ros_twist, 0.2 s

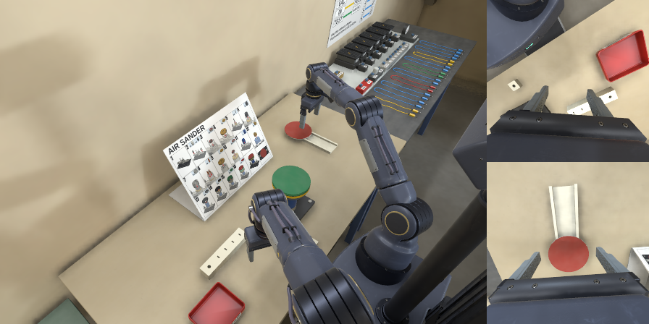R 567 -516 106, -1 0 -100, -1 100 0, 110. L 324 132 149, 0 0 -100, 57 82 0, 75. Base. Camera 89 508 969, 44 -54 -72, -77 -63 -1

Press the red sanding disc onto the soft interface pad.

right_twist: {linear: {x: -0.007, y: -0.003, z: -0.162}, angular: {x: 0.00, y: 0.00, z: 0.00}}
right_gripper: {position: 0.110}
left_twist: {linear: {x: 0.000, y: 0.000, z: 0.000}, angular: {x: 0.00, y: 0.00, z: 0.00}}
left_gripper: {position: 0.075}
cmd_vel: {linear: {x: 0.000, y: 0.000}, angular: {z: 0.00}}
